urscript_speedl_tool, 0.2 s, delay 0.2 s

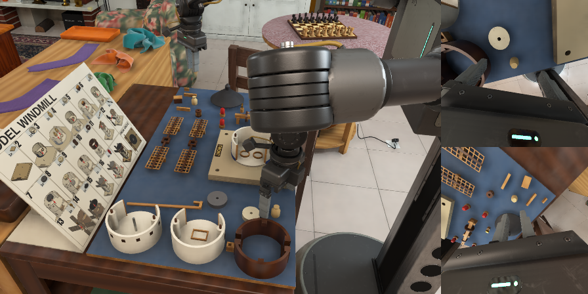R -91 499 1108, 0 100 0, -60 0 80, 24. L 143 590 569, 0 100 0, 64 0 77, 110. Base. Camera 661, 1 61 79, 100 -1 0

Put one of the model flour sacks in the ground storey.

speedl(in_tool([0.000, 0.000, 0.000, 0.00, 0.00, 0.00]), a=5) # right
rq_move(199) # right
speedl(in_tool([-0.002, 0.001, 0.001, 0.00, 0.00, 0.00]), a=5) # left
rq_move(112) # left
set_base([0.000, 0.000, 0.00])
